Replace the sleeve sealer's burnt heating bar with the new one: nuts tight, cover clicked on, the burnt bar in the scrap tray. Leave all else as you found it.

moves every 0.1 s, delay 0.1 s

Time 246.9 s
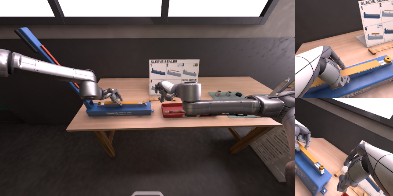C540 R517594369469591528465462586017t516527622i517574624m507547580r489544571e627558309 L456613374543590502507500400008t516467634i518434635m507451568r489453560e382515303 E500540

L501502499
L501502499
L500503499
L500503499
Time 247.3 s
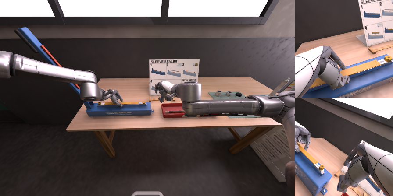C540 R517594369469591528465462586017t516527622i517574624m507547580r489544571e627559309 L457614374543590503507500400008t516467634i518434635m507451568r489453560e382516304 E500540

L500503499
L500503499
L500504499
L500505499
hold
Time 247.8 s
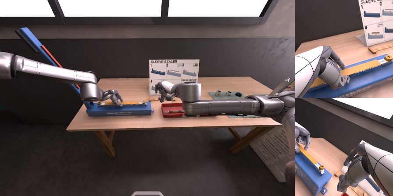C540 R517594370469591528465462586017t516527622i517574624m507547580r489544571e627559310 L456615374544590503507500400008t516467634i518434635m507451568r489453560e381517305 E500540

hold
L500500500500500500500
hold
hold
L500500499
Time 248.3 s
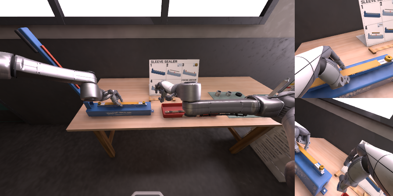C540 R517594370469591528465462586017t516527622i517574624m507547580r489544571e627559310 L457614374544590503507500400008t516467634i518435635m507451568r489453560e382517304 E500540

L500499499
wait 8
Lt504479493i503520492
Lt500496499i500504499
Lt500501500i500499500
hold
Lt500500499i500499500
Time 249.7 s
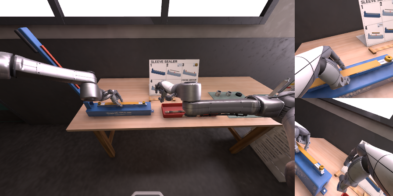C540 R517594369469591528465462586017t516527622i517574624m507547580r489544571e627558309 L456614374544590503507500400012t515470634i518432636m507451568r489453560e381516304 E500540

hold
Lt500503500i500496500
Lt499506500i499491499m500500502r500502504
Lt498510500i499489500m500502508r501503507
Li499490500m499502509r501503508
Lt499504500m499502508r500502507
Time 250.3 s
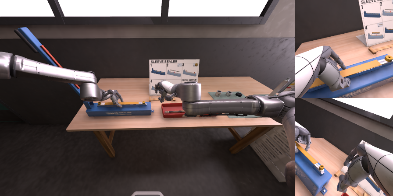C540 R517594369469591528465462586017t516527622i517574624m507547580r489544571e627558309 L456615374544590503507500400023t514477634i517423635m507453572r489455565e381517304 E500540

Li500498500m500500505
L500500498m500500504r500500503
L500502498
L500503499
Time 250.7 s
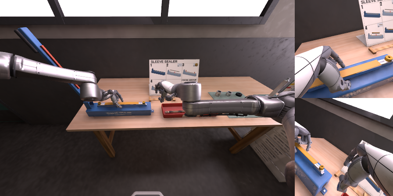C540 R517594369469591528465462586017t516527622i517574624m507547580r489544571e627558309 L456615374544590503507500400027t514479634i516419635m507453579r489457571e381517304 E500540

L501500499
L501495499
L501489499
L500484498
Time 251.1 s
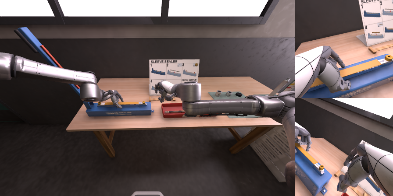C540 R517594369469591528465462586017t516527622i517574624m507547580r489544571e627558309 L457614374544590503507500400027t514479634i517419635m507453580r489456571e381516303 E500540

L499481496
L498480493502499501500
L495480488505497503500
L493480483507496504500
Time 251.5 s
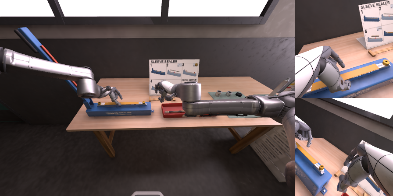C540 R517594369469591528465462586017t516527622i517574624m507547580r489544571e627558309 L456606372543590505508502400027t514479634i517419635m507453580r489456571e379512298 E500540

L492480481509495505500
L491480480509494505500
L491481480510494505500
L491481480510495505500e492495486
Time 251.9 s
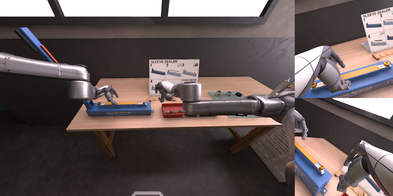C540 R517594369469591528465462586017t516527622i517574624m507547580r489544571e627558309 L452599366536591518514514402027t514479634i517419635m507453580r489456571e373512292 E500540

L491482480509495505500
L492483481509495505500
L494486484507495504500
L495490489505497503500
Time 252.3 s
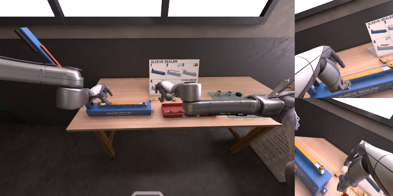C540 R517594370469591528465462586017t516527622i517574624m507547580r489544571e627558310 L447590358527590535521531407027t514479634i517419635m507453580r489456571e369510285 E500540

L498495495
hold
hold
hold
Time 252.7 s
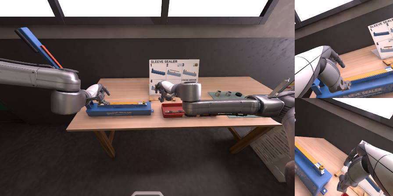C540 R517594370469591528465462586017t516527622i517574624m507547580r489544571e627559310 L446588356524589539522534408027t514479634i517419635m507453580r489456571e369510284 E500540

hold
hold
hold
hold
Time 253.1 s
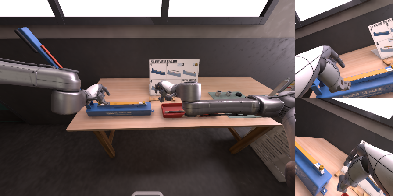C540 R517594370469591528465462586017t516527622i517574624m507547580r489544571e627558310 L446588356524589538522534408027t514479634i517419635m507453580r489456571e369510284 E500540

hold
hold
hold
hold
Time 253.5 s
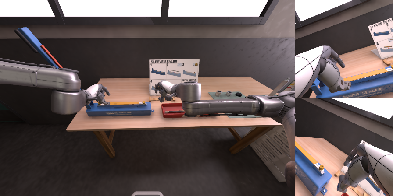C540 R517594370469591528465462586017t516527622i517574624m507547580r489544571e627558309 L446588356524589538522534408027t514479634i517419635m507453580r489456571e369510284 E500540

done
